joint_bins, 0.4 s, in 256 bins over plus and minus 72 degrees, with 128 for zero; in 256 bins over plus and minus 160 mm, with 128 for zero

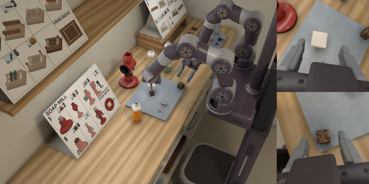R joints 0 -2 69 100 87 39 -159, 345 -48 78, 14 63 -77, 97 -22 0, 62. L joints 11 12 49 87 64 45 -133, 469 120 134, 22 -61 -76, -94 -34 0, 72. Torso joints 753. Base. Camera -101 1278 1307, 36 -62 -70, -87 -49 -1

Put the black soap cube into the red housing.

127 129 129 127 129 128 128 168 128 128 128 128 128 128 128 196 128 128 128 128
